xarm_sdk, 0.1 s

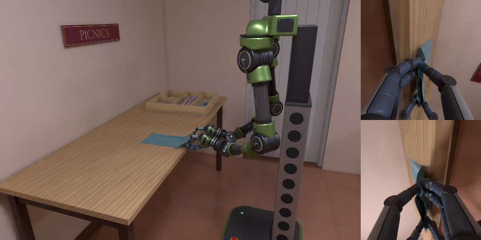R 473 -47 30, 95 10 -31, -30 -3 -95, 0, tips 0 -6 146, 12 5 147, -12 5 148. L 464 76 29, 95 -5 -31, 31 -1 95, 0, tips 0 5 147, 12 -6 147, -12 -6 148. Base. Camera -78 1477 726, 36 -87 -34, -93 -38 -3
right.set_servo_cartesian([473.1, -46.5, 30.2, -107.8, -0.2, -84.1])
right.set_gripper_position(0)
right.move_thumb(0.0, -6.4, 146.3)
right.move_index(11.5, 5.3, 146.6)
right.move_middle(-11.5, 5.0, 147.9)
left.set_servo_cartesian([464.1, 76.2, 29.4, 108.1, 0.1, 87.3])
left.set_gripper_position(0)
left.move_thumb(0.0, 5.2, 146.9)
left.move_index(11.5, -6.4, 147.4)
left.move_middle(-11.5, -6.4, 147.9)
base.move(0.0, 0.0, 0.0)

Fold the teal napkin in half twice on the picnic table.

right.set_servo_cartesian([473.9, -46.9, 33.1, -108.4, 0.2, -84.1])
right.move_thumb(0.0, 11.4, 136.8)
right.move_index(11.5, -6.3, 140.6)
right.move_middle(-11.5, -10.9, 140.0)
left.set_servo_cartesian([465.1, 76.5, 32.9, 108.2, -0.1, 87.3])
left.set_gripper_position(1)
left.move_thumb(0.0, -13.5, 137.4)
left.move_index(11.5, 7.2, 141.0)
left.move_middle(-11.5, 8.5, 141.2)
base.move(0.1, -0.1, 0.0)
